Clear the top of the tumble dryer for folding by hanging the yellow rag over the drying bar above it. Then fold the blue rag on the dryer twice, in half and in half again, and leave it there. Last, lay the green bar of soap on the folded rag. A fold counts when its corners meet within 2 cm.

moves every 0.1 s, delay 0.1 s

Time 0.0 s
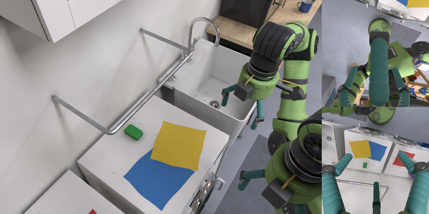C551 R558634357500600500516500401102e600612400 L554619293500600500484500599102e590598244

hold
R500503500 L500503500
R500510500e500509500 L500510500e500509499
R500519500e500519501 L500519500e500518499
R500527500e500526501 L500527500e500526499
R500529500e500528501 L500529500e500527498
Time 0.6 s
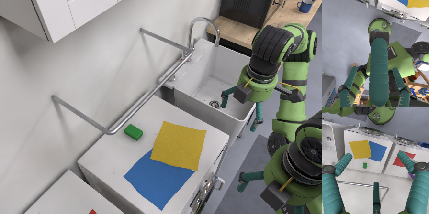C551 R558637357500600500516500401102e600615400 L554623293500600500484500599102e590601244

R499527500e500526500 L500527500e500526500
R500519500e500522498 L500519500e500524503
R500510500 L500510500
hold
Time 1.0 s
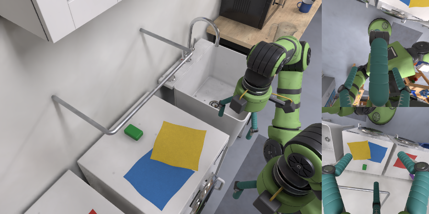C551 R558646357500600500516500401102e600624400 L554632293500600500484500599102e590610244

hold
hold
hold
R496510512500508500500
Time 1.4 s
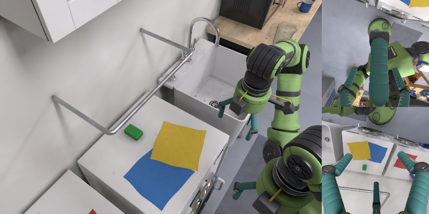C551 R558647357500600500516500401102e600625400 L554633293500600500484500599102e590611244

R492521525500516500495
R488529535500522500500
R487531537500523500493e508522520
R487531537500523500500e515516513
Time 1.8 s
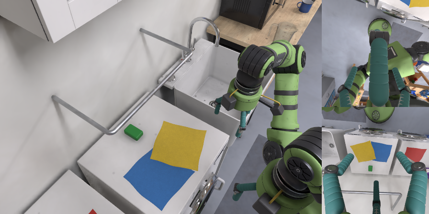C551 R555654365500600500498500400095e601630405 L554633292500600501484499599102e590611244

R488530536500523500500e518513509
R488529535501523500500e519509506
R489530534501523501495e516509506
R488531535501523501500e513511507
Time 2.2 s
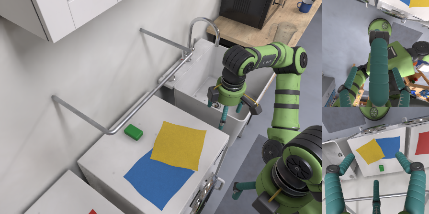C551 R551665378501600500470500405092e606635409 L554633293500600500484500599102e590612244

R489532535500523501500
R489533534500523500500
R491534532500523500496
R492537529501523500500e507513507
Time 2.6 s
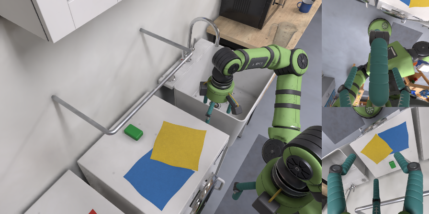C551 R547676390500600499444499417088e609640412 L554633293500600500484500599102e590612244

R494541528501523500500e509512506
R496544527501523500500e510510504
R498547526501523500496e510509504
R499550524501523501500e509508503
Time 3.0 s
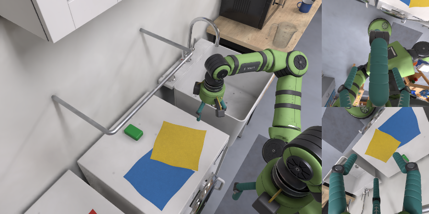C551 R545691400500600499423500436083e612645415 L554633293500600500484500599102e590612244

R500552522501523501500e507506502
R500553520500523500500e504505502
R501553520500523500496
R501553520500523500500
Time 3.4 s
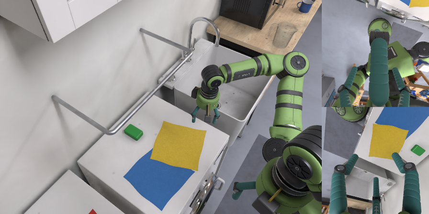C551 R545709407500600500408500460079e614647416 L554633293500600500484500599102e590611244

R501553520501522500500
R501553520500522500500
R501553520500523501496
R501553521500523501500
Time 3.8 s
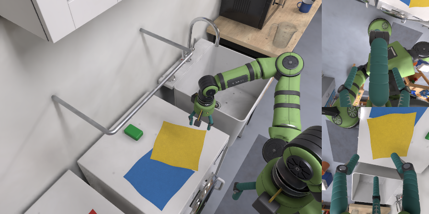C551 R545728414501600499401501487075e612650417 L554633293500600500484500599102e590611244

R500552521501523501500
R498551523501523500500
R496549524501523500500
R493547527500523500500
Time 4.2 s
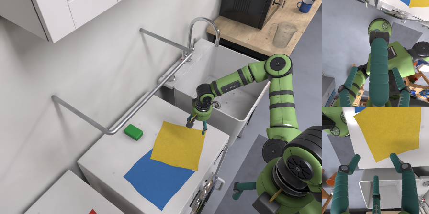C551 R545746422500600500401500515074e607654420 L554633293500600500484500599102e590611244

R490545529500523500497
R487543532500523500500
R484540534501523500500
R482538536501523501500
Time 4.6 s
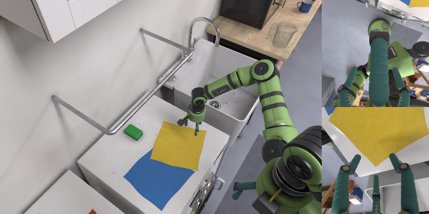C551 R542762433501600499409501542071e598663423 L554633293500600500484500599102e590611244

R480536538501523501500
R478536539500523501500
R478533537500522500500
R485523526500515500500
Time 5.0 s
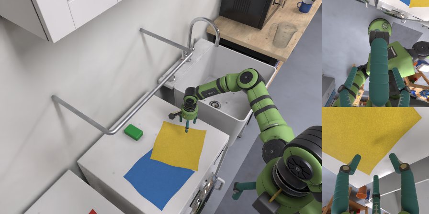C551 R535775446500600499425500566071e589676425 L554633293500600500484500599102e590611244

R492511513501508500500
hold
hold
hold
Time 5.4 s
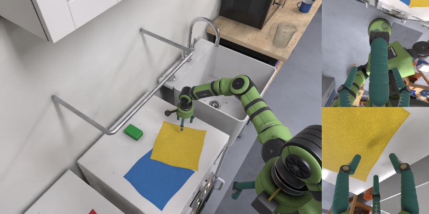C551 R532780451501600500432501573071e583684424 L554633293500600500484500599102e590611244

hold
hold
R499500501
R499500501
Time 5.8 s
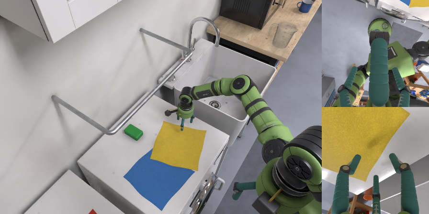C551 R532780451500600500432500573071e584684424 L554633293500600500484500599102e590611244

hold
hold
hold
hold
R501513502
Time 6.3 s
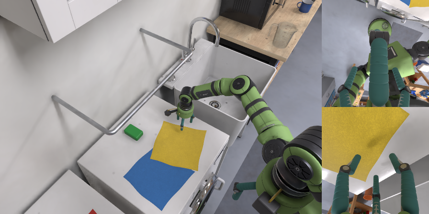C551 R532780451500600500432500573071e583684424 L554633293500600500484500599102e590611244

R503524504
R504529504
R502523503
R501517501
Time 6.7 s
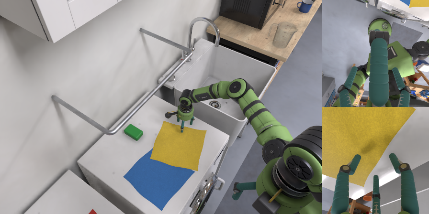C551 R533787452500600500432500573071e581688424 L554633293500600500484500599102e590611244

R500514500
R500510500
hold
R500504500
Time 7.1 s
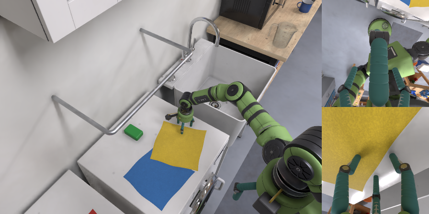C551 R533791452500600500432500573071e580691423 L554633292500600500484500599102e590611244

hold
R500504500
R500504500501500500488
R500502500
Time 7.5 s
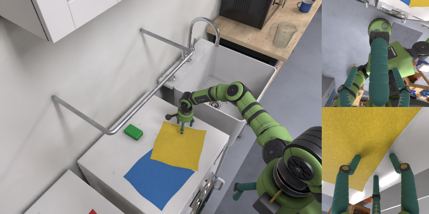C551 R533791452500600499432500573071e580691423 L554633292500600500484500599102e590611244

R500501500501500499476
R501502502
R500503502501499499490
R500502502501499500490
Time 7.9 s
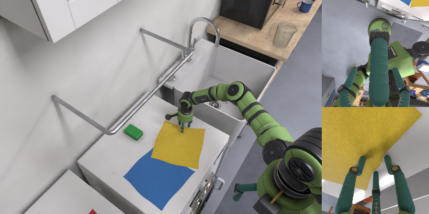C551 R533790452500600499432500573045e580691423 L554633292500600501484499599102e590611244

R501502502501500500493
hold
hold
hold
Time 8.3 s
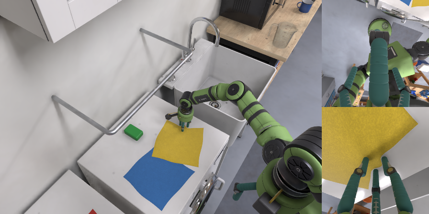C551 R533790452499600499432500573034e580690423 L554633292500600500484500599102e590611244

R500503501501500499490
R500502501501500499490
R500502501500499499496
hold
